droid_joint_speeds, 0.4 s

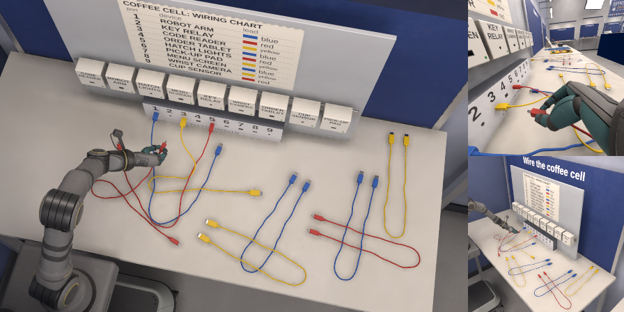R joints 16 29 16 117 81 -54 20, 536 -149 79, 74 -21 -64, -27 -96 0, 1, tips 13 29 104, 13 48 105, 6 37 54. Torso joints 507. Base. Camera -85 -509 1755, 36 8 -93, 21 -98 0

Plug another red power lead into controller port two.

[0.04, 0.33, -0.08, -0.42, -0.48, 0.38, -0.07, 1.00, 0.000, 0.000, 0.000, 0.000, 0.000, 0.000, 0.000, 0.000, 0.000, 0.000, 0.000, 0.000, 0.000]
